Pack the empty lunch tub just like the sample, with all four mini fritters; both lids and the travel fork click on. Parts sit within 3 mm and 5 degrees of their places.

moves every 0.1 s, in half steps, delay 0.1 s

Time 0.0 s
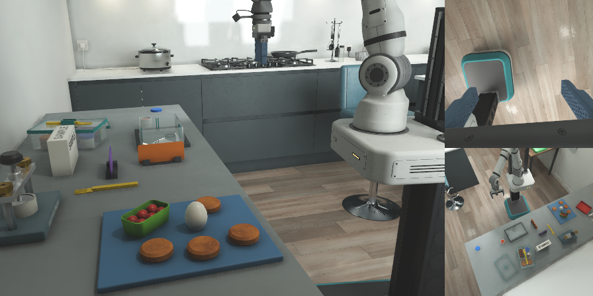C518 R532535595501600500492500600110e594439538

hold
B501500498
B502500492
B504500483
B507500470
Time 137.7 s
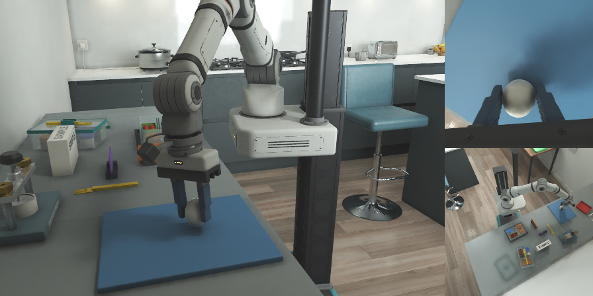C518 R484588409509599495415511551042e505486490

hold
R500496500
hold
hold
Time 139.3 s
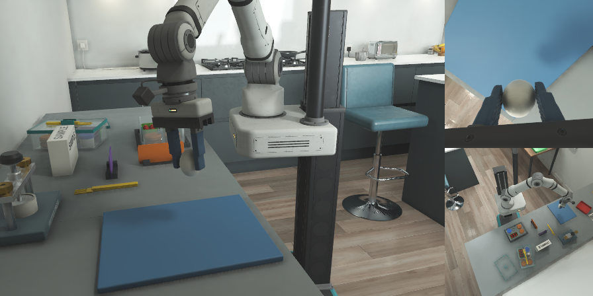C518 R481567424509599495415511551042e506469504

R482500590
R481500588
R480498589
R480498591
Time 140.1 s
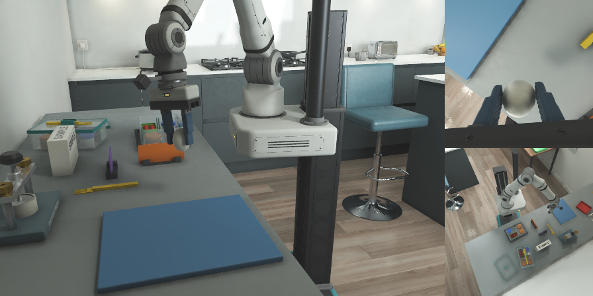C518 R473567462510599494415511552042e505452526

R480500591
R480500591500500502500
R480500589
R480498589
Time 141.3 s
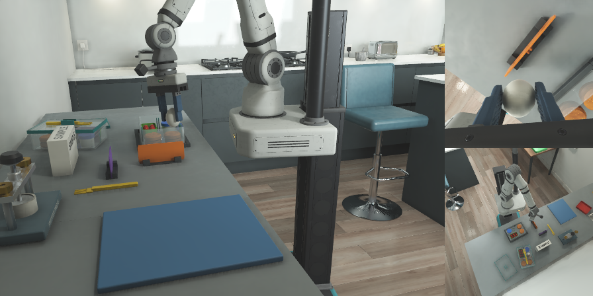C518 R460568518509599494415511552042e507441555

R480500589
R480500589
R480500591
R478500591
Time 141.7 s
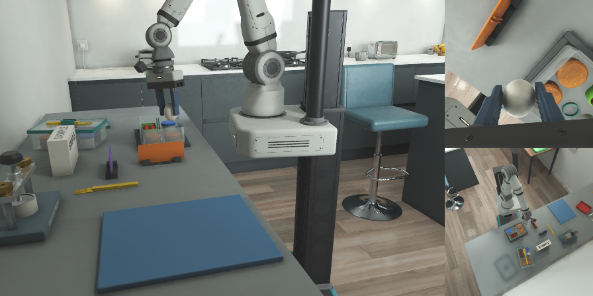C518 R456568536509599494416511553042e508439562

R478500591
R480500591
R480500593
R479502595
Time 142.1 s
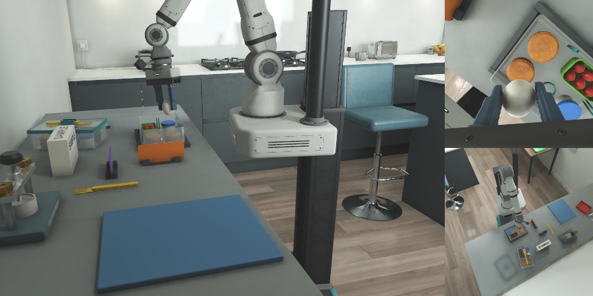C518 R452568555509599494416511553042e507439568

R482510580
R485518559
R491522533
R497524515
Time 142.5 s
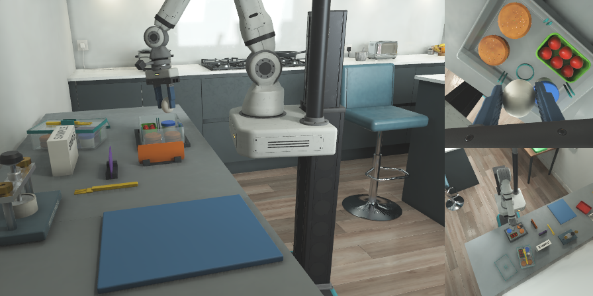C518 R449570570509599495416511553042e503440573

R501526506
R500524502
R500514500
hold
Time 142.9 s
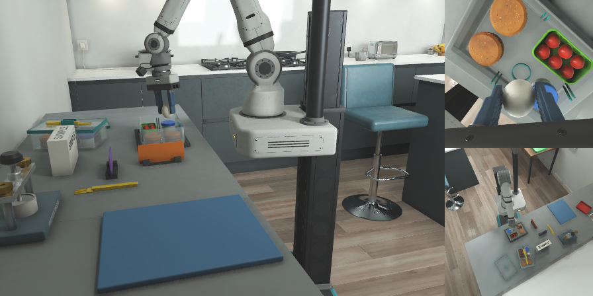C518 R449576571509599495416511553042e499442574

hold
hold
hold
R500504500
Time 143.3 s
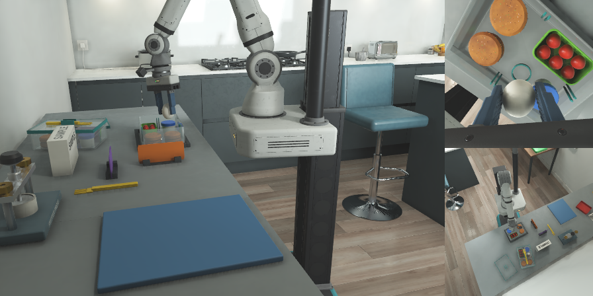C518 R449576571509599495416510553042e498442574

R500510500
R500516500
R501520498
R501526498
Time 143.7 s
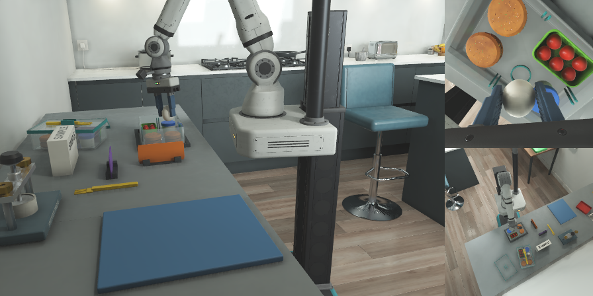C518 R449578571509599495416510553042e496442574

R501528498
R501528498498502500500
R502528500
R502526500
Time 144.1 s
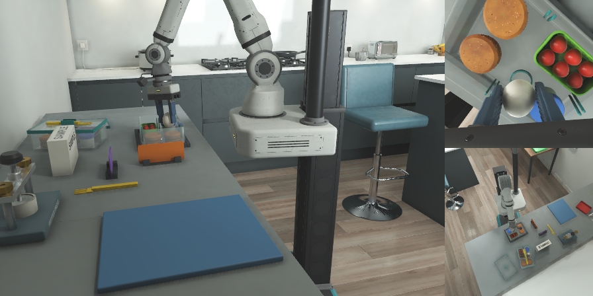C518 R449584571509599494416511554042e491445573

R502524500
R501518498
R501514498
hold
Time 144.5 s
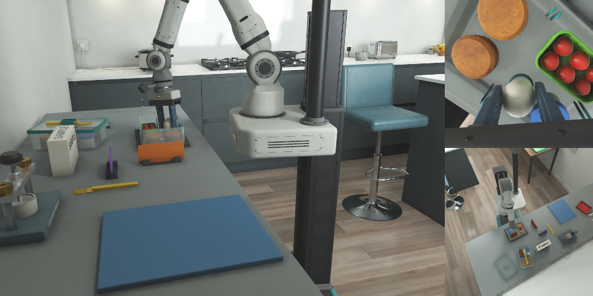C518 R449589570509599494416511554042e486447574

hold
hold
R500500502
hold
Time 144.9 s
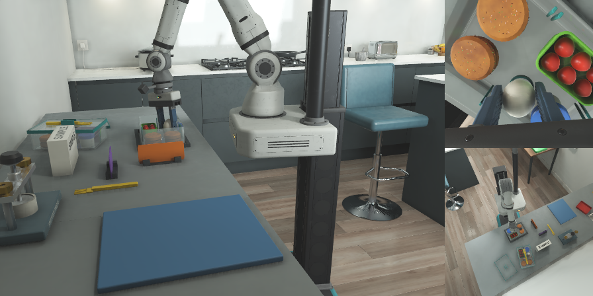C518 R449589570509599494416511554042e485447573

R500502502
R500504500
R500504500500498500500
R500504500
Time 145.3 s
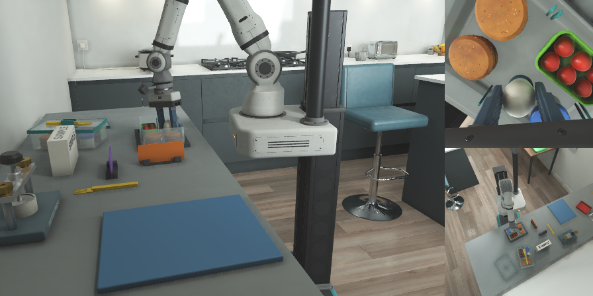C518 R449590571509599494416511554042e485448574

R502504501
hold
R500502500
R500502500
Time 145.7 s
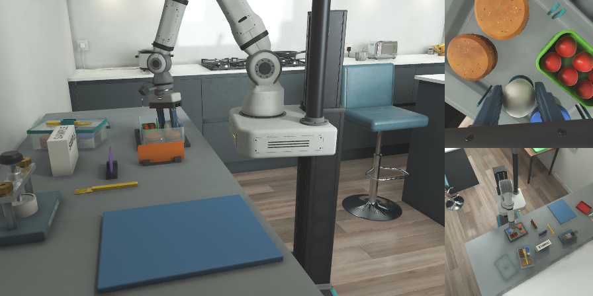C518 R450591571509599494416511553042e484448574

R500504500
R500504500
R500504500
R500504500
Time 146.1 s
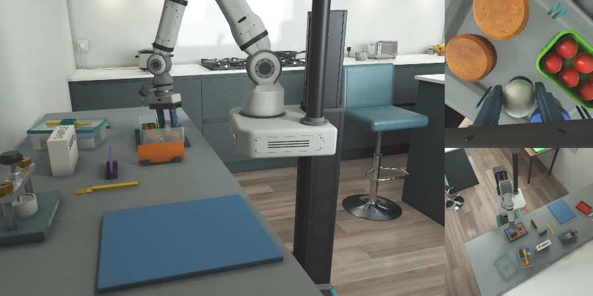C518 R450592571509599494416511553042e483449574

hold
R500500500
hold
hold
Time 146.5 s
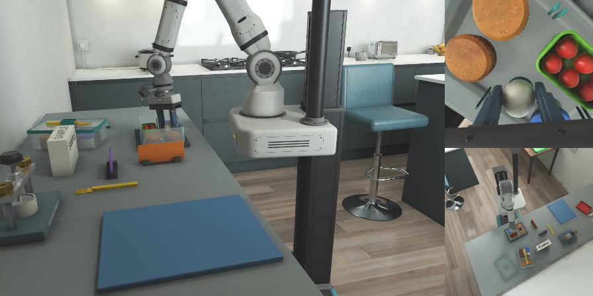C518 R450592571509599494416511553042e483449574

hold
hold
hold
R500500500500500500515
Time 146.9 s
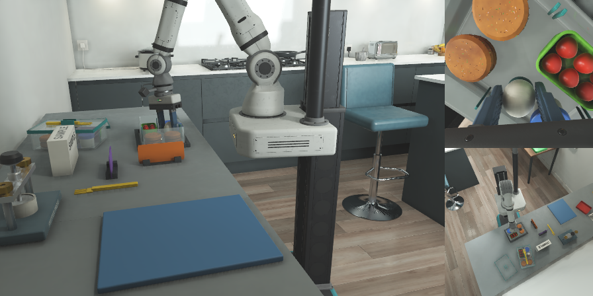C518 R450592571509599494416511553042e483449574

R500500500502500500506
hold
R500500500500500500500
hold
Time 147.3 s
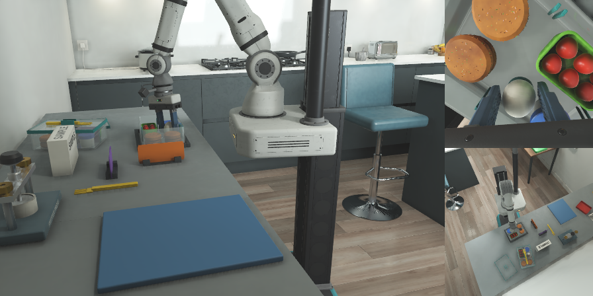C518 R449592571509599495416510553048e483449573

hold
hold
hold
R500492502
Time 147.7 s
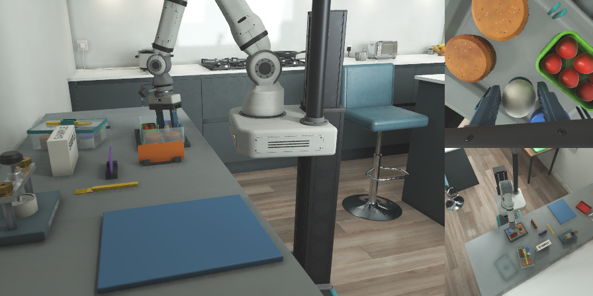C518 R450592571509599495416511553048e483449574

R500482502
R499472502
R498464500
R496454499
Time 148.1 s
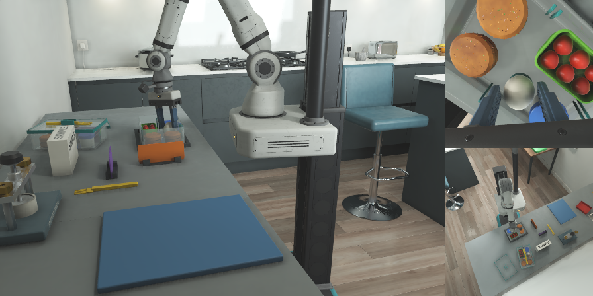C518 R449588571509599495416511553048e486447574

R497446497
R498438490
R496434482
R497440470500502500500
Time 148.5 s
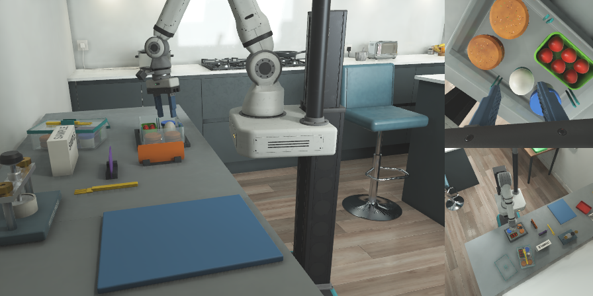C518 R449576570509599495416510553048e496443573

R502454456500506500500
R509472442502510501500
R511486432503512503500
R514492427503514503500
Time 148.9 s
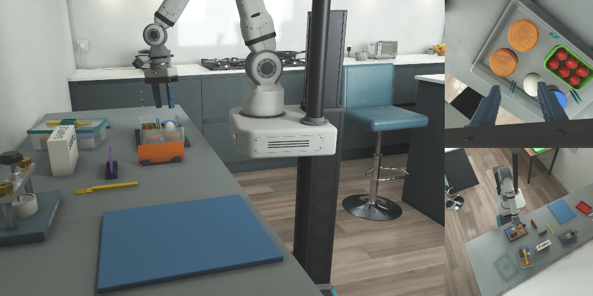C518 R449568560508600496418509557048e506440570

R514494427500514502500
R514494427500514502500
R513494425501514504500
R513496425503516503500
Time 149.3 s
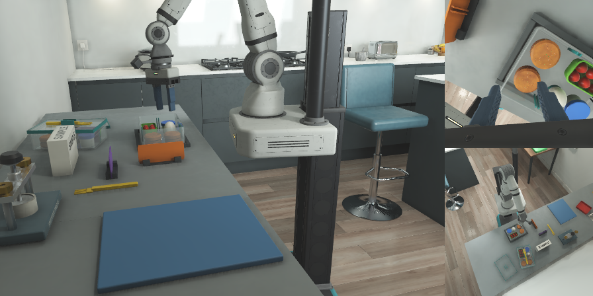C518 R452566545505600497425506565048e509439566

R513496425502516501500
R511496425500514502500
R511494425501514504500
R513494431501514504500
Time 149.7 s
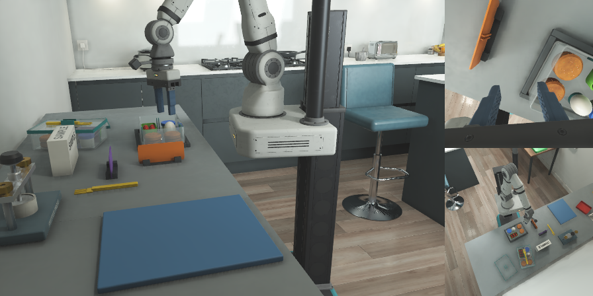C518 R455566529503600499432503573048e510439561

R511494440500512502500
R507496451500510500500
R507498461500508500500
R505498470500506502500
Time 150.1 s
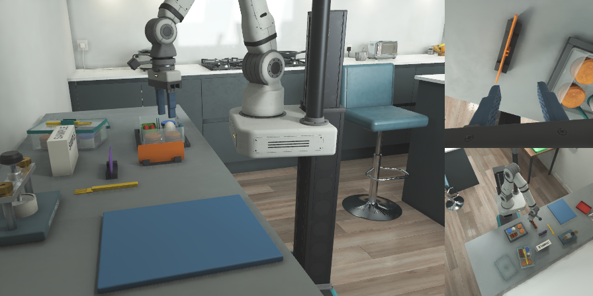C518 R457565517501600500438501579048e510440557

R505498478
hold
hold
R500500500
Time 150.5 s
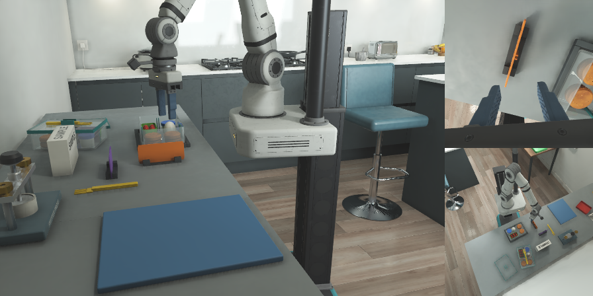C518 R458564514500600500440500580048e510440555

hold
hold
R497506497500506500497
R495514495500512500494
